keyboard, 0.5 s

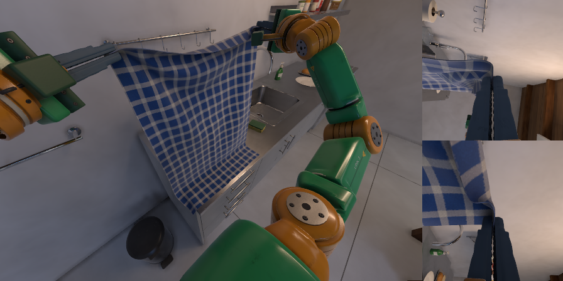R 149 58 545, -21 2 98, 1 -100 2, 2. L -169 64 266, 25 -1 97, -30 -95 6, 2. Head -42 45. Camera 1504, 0 71 71, 100 0 0

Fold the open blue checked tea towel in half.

R> a37 f65 w49 k2 L> a35 f64 w48 k2 q8 j6
